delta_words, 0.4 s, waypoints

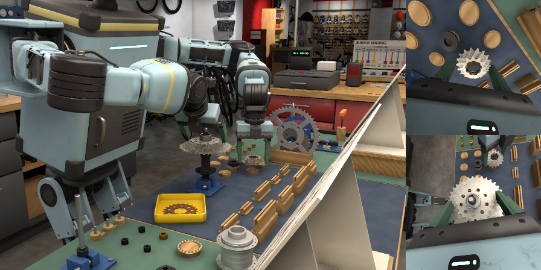R 6 289 1069, 20 76 62, 95 0 -32, 97. L 161 403 1211, 0 100 0, 100 0 1, 75. Camera 451, 0 26 97, 100 0 0

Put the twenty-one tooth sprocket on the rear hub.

R left 3 up 17 near 6 tipaway 0 L right 0 tipaway 0 close 10
